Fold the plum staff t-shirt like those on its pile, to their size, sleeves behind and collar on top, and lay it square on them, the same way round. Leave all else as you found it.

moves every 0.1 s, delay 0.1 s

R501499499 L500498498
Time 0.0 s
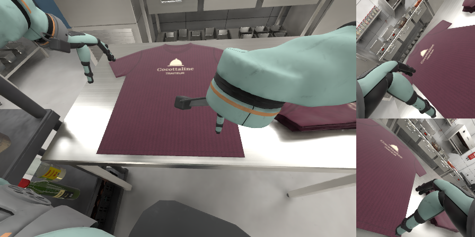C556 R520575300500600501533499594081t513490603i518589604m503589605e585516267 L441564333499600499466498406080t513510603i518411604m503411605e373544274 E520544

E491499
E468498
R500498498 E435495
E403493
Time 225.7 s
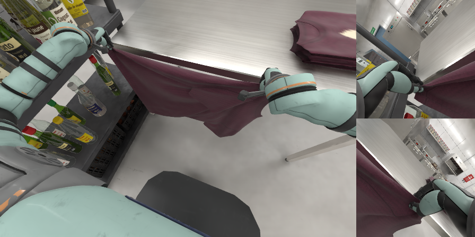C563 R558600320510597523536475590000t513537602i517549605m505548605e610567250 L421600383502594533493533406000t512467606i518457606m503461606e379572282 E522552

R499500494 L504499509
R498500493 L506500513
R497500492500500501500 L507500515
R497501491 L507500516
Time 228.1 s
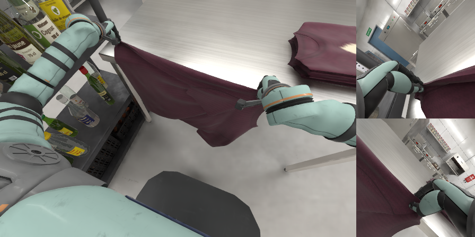C563 R555602315509597524536475590000t513537602i517549605m505548605e610569250 L426602396503595533492533406000t512467606i518457606m503461606e389575294 E522552

B561500499
B563500499
B564499499
B565499499
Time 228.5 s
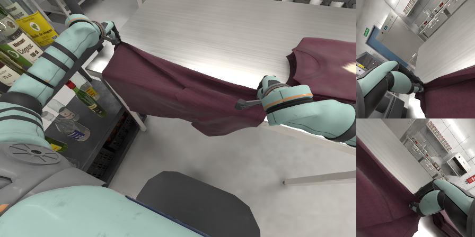C563 R555602315509597523536475590000t513537602i517549605m505548605e610569249 L425602396503595532492532406000t512467606i518457606m503461606e388575293 E522552

B564500499
B562500499
B561500500
B558500500
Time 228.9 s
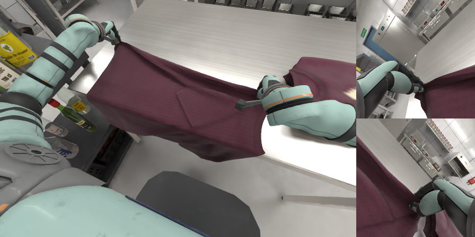C563 R555602315509597523536475590000t513537602i517549605m505548605e610569249 L425602396502595532492532406000t512467606i518457606m503461606e388575292 E522552

B554500499
B549500499
B543500499
B536500500
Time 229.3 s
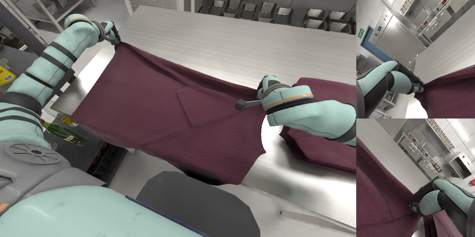C564 R555602314509597523536475590000t513537602i517549605m505548605e610569248 L425602395502595532492532406000t512467606i518457606m503461606e388575292 E522552

B530500500
B523500500
B515500500
B508500500
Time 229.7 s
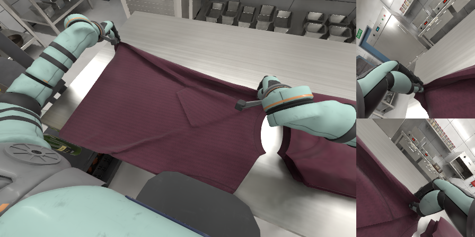C564 R555602314509597523536475590000t513537602i517549605m505548605e610569248 L425602395502595532492532406000t512467606i518457606m503461606e388575291 E522552

hold
hold
hold
L501499500
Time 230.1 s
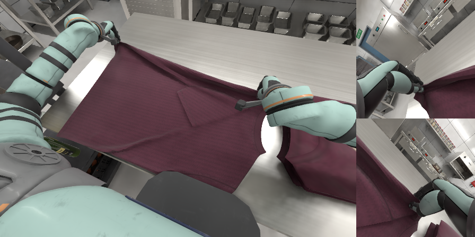C563 R555602314509597524536475590000t513537602i517549605m505548605e610569249 L425602395503595533492533406000t512467606i518457606m503461606e388575292 E522552

hold
hold
hold
hold
